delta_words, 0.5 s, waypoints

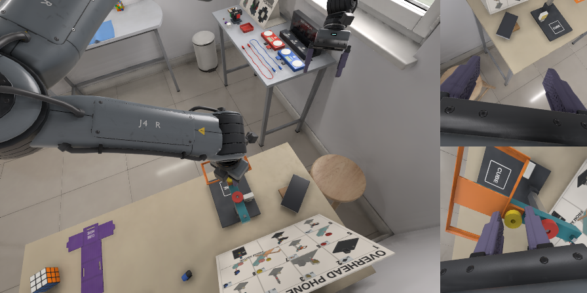R -24 573 228, 0 100 0, 80 0 -60, 33. L 303 484 568, -24 69 -69, -94 0 33, 94. Base. Camera 818, -9 86 51, 100 10 0

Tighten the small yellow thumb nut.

R right 0 tipaway 0 close 30 L right 0 B500500500
